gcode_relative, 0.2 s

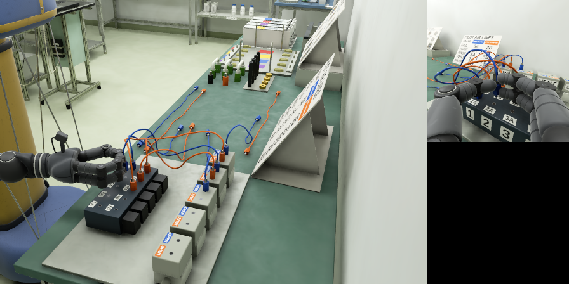R 766 -511 106, 92 39 -2, 39 -92 3, 2, tips 0 -15 159, 15 8 161, -15 12 161. Camera 1176 -1233 622, -22 84 -49, 97 26 2

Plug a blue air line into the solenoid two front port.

G91 G1 X-4.3 Y1.7 Z-9.7 A-1.0 B-1.3 C0.0 S0.0
